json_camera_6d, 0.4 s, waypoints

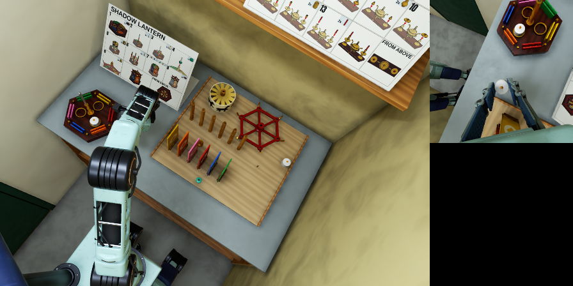R -314 -39 1241, -35 36 86, -13 -93 34, 34. Base. Camera 1321, 12 -33 -93
{"arm": {"position": [-0.314, -0.039, 1.241], "rotation": [-0.926, -0.009, -0.376, -0.129, -0.931, 0.341], "gripper": 0.034}, "base": [0.000, 0.000, 0.000]}

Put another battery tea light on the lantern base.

{"arm": {"position": [-0.428, -0.146, 1.252], "rotation": [-0.871, 0.204, -0.446, -0.355, -0.890, 0.285], "gripper": 0.000}, "base": [0.000, 0.000, 0.000]}
